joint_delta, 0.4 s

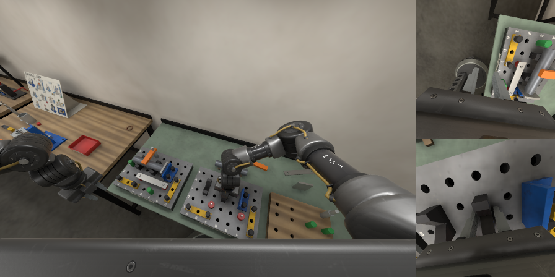R joints 68 9 -118 101 -62 -27 21, 356 -88 62, 0 0 -100, -35 -94 0, 35. L joints 88 78 -112 130 -71 -16 25, 309 450 227, 0 0 -100, 91 -42 0, 32. Torso joints 941. Base. Head 0 51. Camera 126 1 811, 63 0 -78, 0 -100 0

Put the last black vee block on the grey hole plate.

R505500503509494501508499 B500500500
